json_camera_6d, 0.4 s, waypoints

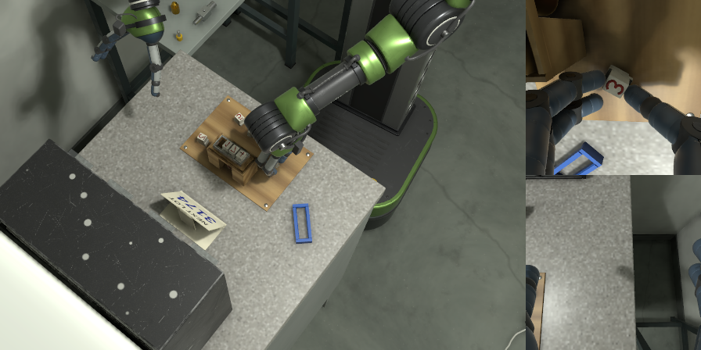R -283 -217 1350, -39 76 52, -83 -54 17, 126, tips 0 -75 146, 12 74 147, -12 74 147. L 28 -27 1415, -16 45 88, 73 -55 41, 16, tips 0 18 145, 12 -15 147, -12 -16 147. Camera 1324, 0 -39 -92
{"right": {"position": [-0.283, -0.217, 1.350], "rotation": [-0.408, 0.364, -0.837, -0.827, -0.536, 0.170], "gripper": 0.126, "thumb": [0.000, -0.075, 0.146], "index": [0.012, 0.074, 0.147], "middle": [-0.012, 0.074, 0.147]}, "left": {"position": [0.028, -0.027, 1.415], "rotation": [-0.670, -0.704, 0.236, 0.725, -0.552, 0.411], "gripper": 0.016, "thumb": [0.000, 0.018, 0.145], "index": [0.012, -0.015, 0.147], "middle": [-0.012, -0.016, 0.147]}}

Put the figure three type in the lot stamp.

{"right": {"position": [-0.283, -0.217, 1.350], "rotation": [-0.407, 0.364, -0.837, -0.827, -0.537, 0.169], "gripper": 0.126, "thumb": [0.000, -0.075, 0.146], "index": [0.012, 0.074, 0.147], "middle": [-0.012, 0.074, 0.147]}, "left": {"position": [0.028, -0.028, 1.414], "rotation": [-0.670, -0.704, 0.236, 0.725, -0.552, 0.411], "gripper": 0.013, "thumb": [0.000, 0.016, 0.144], "index": [0.012, -0.013, 0.146], "middle": [-0.012, -0.015, 0.146]}}
